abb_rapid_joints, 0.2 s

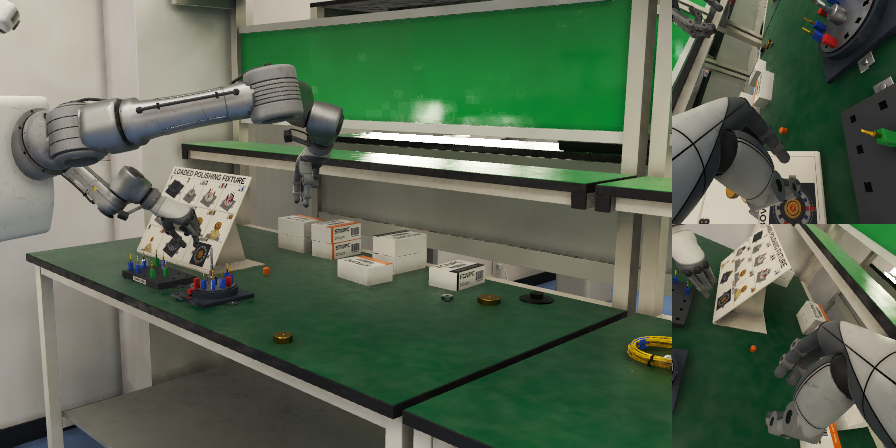R joints 80 85 -81 97 118 -46 -19, 661 -396 242, -5 8 -100, 75 66 2, 40, tips 14 23 134, 26 79 135, 7 79 135, -11 43 71. L joints 83 42 -109 102 7 -23 53, 668 -20 92, 51 1 -86, -17 98 -9, 10, tips 16 -32 134, 16 -70 135, 7 -47 80, -11 -44 71. Torso joints 674. Base. Camera -944 -1372 515, 86 47 -18, 48 -88 0
T_ROB_R: MoveAbsJ [79.9,84.7,-81.0,97.5,118.0,-46.0,-19.1], vmax, fine, tool0;
T_ROB_R: g_MoveTo 39.8;
T_ROB_R: Set_thumb [14.0,22.7,133.8];
T_ROB_R: Set_index [25.9,78.8,135.4];
T_ROB_R: Set_middle [6.8,78.6,134.9];
T_ROB_R: Set_ring [-10.7,43.4,71.2];
T_ROB_L: MoveAbsJ [83.3,41.6,-109.0,101.7,7.3,-23.4,53.3], vmax, fine, tool0;
T_ROB_L: g_MoveTo 10.2;
T_ROB_L: Set_thumb [15.5,-32.1,134.3];
T_ROB_L: Set_index [16.3,-70.0,135.4];
T_ROB_L: Set_middle [7.0,-47.0,80.0];
T_ROB_L: Set_ring [-10.8,-43.6,71.1];
Set_torso [673.8];
Set_base [0.0,0.0,0.0];

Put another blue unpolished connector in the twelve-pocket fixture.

T_ROB_R: MoveAbsJ [79.8,84.7,-81.0,97.5,118.0,-46.0,-19.2], vmax, fine, tool0;
T_ROB_R: g_MoveTo 40.2;
T_ROB_R: Set_thumb [14.2,22.1,133.3];
T_ROB_R: Set_index [26.0,78.5,135.0];
T_ROB_R: Set_middle [6.8,78.3,134.9];
T_ROB_R: Set_ring [-10.7,43.4,71.0];
T_ROB_L: MoveAbsJ [81.0,46.6,-109.3,100.1,3.5,-9.9,47.3], vmax, fine, tool0;
T_ROB_L: g_MoveTo 10.6;
T_ROB_L: Set_thumb [15.3,-31.6,134.0];
T_ROB_L: Set_index [16.1,-69.7,135.4];
T_ROB_L: Set_middle [6.8,-47.1,79.9];
T_ROB_L: Set_ring [-11.2,-43.4,70.5];
